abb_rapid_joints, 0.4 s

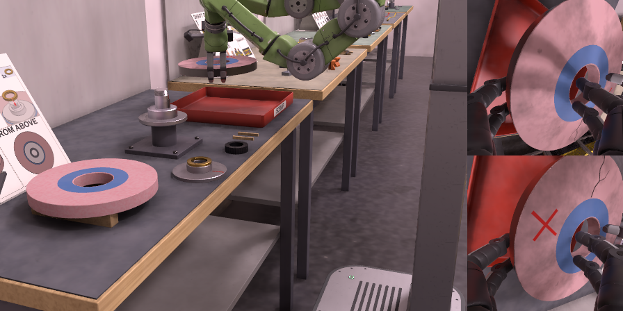R joints 1 40 27 37 147 154 12, 615 -88 160, -21 49 -85, -33 78 53, 80, tips 18 -48 147, 18 48 147, -18 48 147, -18 -48 146. L joints -2 8 29 91 155 142 -106, 555 64 157, 21 -48 -85, 33 -78 53, 80, tips 18 48 147, 18 -48 146, -18 -48 147, -18 48 147. Torso joints 759. Base. Camera -101 1569 439, 35 -88 -33, -93 -37 -2
T_ROB_R: MoveAbsJ [1.2,40.1,27.3,37.2,146.8,154.1,11.7], vmax, fine, tool0;
T_ROB_R: g_MoveTo 80.1;
T_ROB_R: Set_thumb [18.2,-48.4,146.6];
T_ROB_R: Set_index [18.4,47.7,146.6];
T_ROB_R: Set_middle [-18.4,47.7,146.6];
T_ROB_R: Set_ring [-18.4,-48.3,146.2];
T_ROB_L: MoveAbsJ [-1.7,7.9,29.0,91.0,154.9,142.2,-105.7], vmax, fine, tool0;
T_ROB_L: g_MoveTo 79.7;
T_ROB_L: Set_thumb [18.4,48.0,147.0];
T_ROB_L: Set_index [18.4,-47.7,146.5];
T_ROB_L: Set_middle [-18.4,-48.0,146.5];
T_ROB_L: Set_ring [-18.4,47.9,146.7];
Set_torso [758.8];
Set_base [0.0,0.0,0.0];

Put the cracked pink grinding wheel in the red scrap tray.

T_ROB_R: MoveAbsJ [0.1,42.7,25.0,33.6,147.0,152.4,6.5], vmax, fine, tool0;
T_ROB_R: g_MoveTo 64.9;
T_ROB_R: Set_thumb [18.4,-28.8,145.5];
T_ROB_R: Set_index [18.4,48.1,146.6];
T_ROB_R: Set_middle [-18.4,48.1,146.6];
T_ROB_R: Set_ring [-18.4,-39.4,147.2];
T_ROB_L: MoveAbsJ [-4.3,2.7,27.3,98.4,156.7,135.8,-94.6], vmax, fine, tool0;
T_ROB_L: g_MoveTo 64.6;
T_ROB_L: Set_index [18.4,-22.7,144.5];
T_ROB_L: Set_middle [-18.4,-36.3,146.6];
T_ROB_L: Set_ring [-18.4,47.4,146.8];
